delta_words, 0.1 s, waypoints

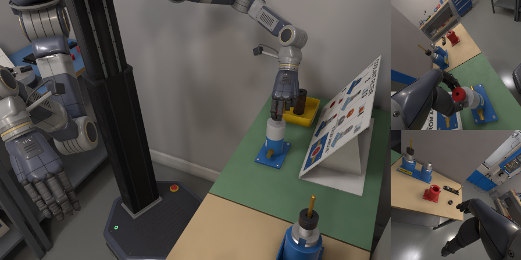R -312 508 457, 0 100 0, 65 0 -76, 96, tips 15 -12 123, 21 106 124, 4 106 125, -13 107 122, -28 104 102. L 220 657 881, 1 100 0, 31 -1 95, 29, tips 15 -23 124, 24 -68 126, 6 -66 125, -10 -43 56, -22 -42 51. Base. Camera 838, -5 63 78, 100 7 0

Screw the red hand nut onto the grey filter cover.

R right 0 L left 2 down 2 cw 49 tipleft 1 close 14t502479494i499511497m500510496r500501501l501501501 B500500500
